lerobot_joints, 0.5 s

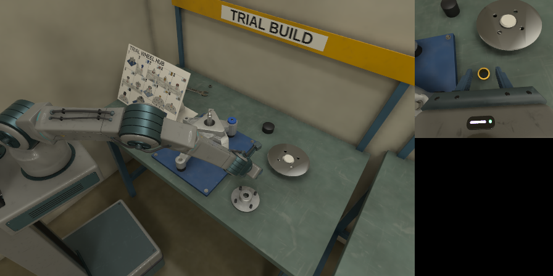R joints 57 74 25 72 -139 -16 -95, 656 -406 40, 65 4 -76, 5 -100 -1, 53. Torso joints 606. Base. Camera 94 -734 882, 46 50 -73, 74 -67 1
{"j1.pos": 56.8, "j2.pos": 73.8, "j3.pos": 24.5, "j4.pos": 72.0, "j5.pos": -139.2, "j6.pos": -16.0, "j7.pos": -94.9, "grip.pos": 48, "t1.pos": 605.5, "forward.pos": 0.0, "left.pos": 0.0, "turn_left.pos": 0.0}

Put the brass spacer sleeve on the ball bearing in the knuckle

{"j1.pos": 56.6, "j2.pos": 74.3, "j3.pos": 24.5, "j4.pos": 71.4, "j5.pos": -139.1, "j6.pos": -15.9, "j7.pos": -94.9, "grip.pos": 12, "t1.pos": 605.5, "forward.pos": 0.1, "left.pos": 0.0, "turn_left.pos": 0.0}
